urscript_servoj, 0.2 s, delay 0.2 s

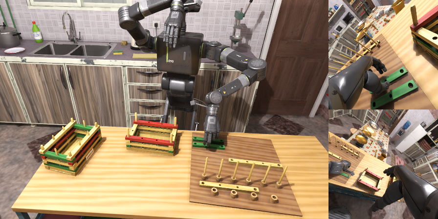R joints 129 7 -71 87 -90 109 -100, 367 49 502, 0 0 -100, 100 0 0, 96, tips 15 -12 123, 21 106 124, 4 106 125, -13 107 122, -28 104 102. L joints 88 53 -107 101 46 -55 75, 532 269 56, 0 0 -100, -99 -13 0, 30, tips 15 -24 124, 24 -69 125, 6 -69 125, -10 -40 66, -21 -39 59. Torso joints 349. Base. Camera 1446 273 806, -82 -21 -54, -26 97 2
servoj([2.2470, 0.1307, -1.2420, 1.5231, -1.5621, 1.9000, -1.7430]) # right
rq_move(0) # right
set_thumb([0.015, -0.012, 0.123]) # right
set_index([0.021, 0.106, 0.124]) # right
set_middle([0.004, 0.106, 0.125]) # right
set_ring([-0.013, 0.107, 0.122]) # right
set_little([-0.028, 0.104, 0.102]) # right
servoj([1.5274, 0.9234, -1.8759, 1.7625, 0.8076, -0.9592, 1.3013]) # left
rq_move(176) # left
set_thumb([0.015, -0.024, 0.124]) # left
set_index([0.024, -0.069, 0.125]) # left
set_middle([0.006, -0.069, 0.125]) # left
set_ring([-0.010, -0.040, 0.066]) # left
set_little([-0.021, -0.039, 0.059]) # left
set_torso([0.349])
set_base([0.000, 0.000, 0.0000])

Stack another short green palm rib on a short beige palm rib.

servoj([2.2425, 0.1328, -1.2438, 1.5312, -1.5633, 1.8974, -1.7377]) # right
servoj([1.4643, 0.8977, -1.8987, 1.7175, 0.7378, -0.9072, 1.3517]) # left
set_middle([0.007, -0.069, 0.125]) # left
set_torso([0.352])
set_base([0.000, 0.000, -0.0001])
